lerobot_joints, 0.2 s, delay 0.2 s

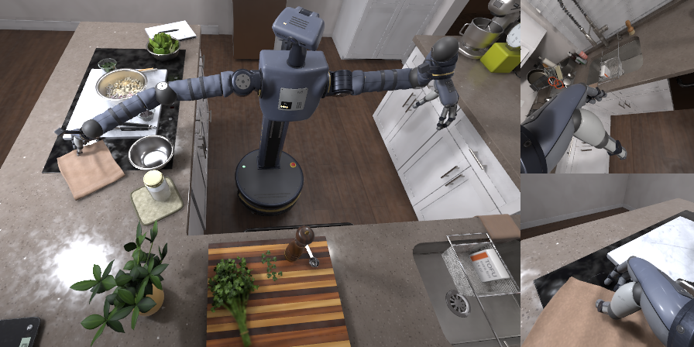R joints 46 85 -53 32 51 -63 116, 245 -964 24, 28 -42 -87, -84 -55 0, 18, tips 16 24 124, 16 70 125, 7 43 74, -10 41 66, -22 39 60. L joints 146 78 -91 108 87 -115 46, 379 440 345, 0 0 -100, -91 -42 0, 96, tips 15 12 123, 21 -106 124, 4 -106 125, -13 -107 122, -28 -104 102. Torso joints 654. Camera 984 -281 965, -52 11 -85, 9 99 7
{"right_j1.pos": 46.2, "right_j2.pos": 85.3, "right_j3.pos": -53.4, "right_j4.pos": 32.1, "right_j5.pos": 50.8, "right_j6.pos": -63.1, "right_j7.pos": 115.8, "right_grip.pos": 19, "right_thumb_x.pos": 15.6, "right_thumb_y.pos": 23.6, "right_thumb_z.pos": 124.5, "right_index_x.pos": 15.5, "right_index_y.pos": 70.1, "right_index_z.pos": 125.0, "right_middle_x.pos": 6.5, "right_middle_y.pos": 43.1, "right_middle_z.pos": 74.4, "right_ring_x.pos": -9.7, "right_ring_y.pos": 40.5, "right_ring_z.pos": 65.7, "right_little_x.pos": -21.7, "right_little_y.pos": 39.3, "right_little_z.pos": 59.5, "left_j1.pos": 146.3, "left_j2.pos": 78.5, "left_j3.pos": -91.3, "left_j4.pos": 107.8, "left_j5.pos": 87.0, "left_j6.pos": -115.0, "left_j7.pos": 46.4, "left_grip.pos": 100, "left_thumb_x.pos": 15.0, "left_thumb_y.pos": 12.0, "left_thumb_z.pos": 123.1, "left_index_x.pos": 21.1, "left_index_y.pos": -105.7, "left_index_z.pos": 124.2, "left_middle_x.pos": 4.0, "left_middle_y.pos": -106.2, "left_middle_z.pos": 125.3, "left_ring_x.pos": -12.5, "left_ring_y.pos": -106.9, "left_ring_z.pos": 121.5, "left_little_x.pos": -28.1, "left_little_y.pos": -104.4, "left_little_z.pos": 102.2, "t1.pos": 654.0}

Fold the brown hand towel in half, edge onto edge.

{"right_j1.pos": 46.5, "right_j2.pos": 85.3, "right_j3.pos": -53.3, "right_j4.pos": 32.2, "right_j5.pos": 50.4, "right_j6.pos": -63.4, "right_j7.pos": 115.7, "right_grip.pos": 12, "right_thumb_x.pos": 14.3, "right_thumb_y.pos": 28.8, "right_thumb_z.pos": 124.4, "right_index_x.pos": 14.5, "right_index_y.pos": 67.1, "right_index_z.pos": 125.0, "right_middle_x.pos": 6.5, "right_middle_y.pos": 43.1, "right_middle_z.pos": 74.5, "right_ring_x.pos": -9.7, "right_ring_y.pos": 40.5, "right_ring_z.pos": 65.8, "right_little_x.pos": -21.5, "right_little_y.pos": 39.1, "right_little_z.pos": 59.3, "left_j1.pos": 146.3, "left_j2.pos": 78.4, "left_j3.pos": -91.3, "left_j4.pos": 107.8, "left_j5.pos": 87.0, "left_j6.pos": -115.0, "left_j7.pos": 46.5, "left_grip.pos": 100, "left_thumb_x.pos": 15.0, "left_thumb_y.pos": 12.0, "left_thumb_z.pos": 123.1, "left_index_x.pos": 21.1, "left_index_y.pos": -105.6, "left_index_z.pos": 124.2, "left_middle_x.pos": 4.0, "left_middle_y.pos": -106.2, "left_middle_z.pos": 125.3, "left_ring_x.pos": -12.6, "left_ring_y.pos": -106.9, "left_ring_z.pos": 121.5, "left_little_x.pos": -28.2, "left_little_y.pos": -104.4, "left_little_z.pos": 102.2, "t1.pos": 654.0}
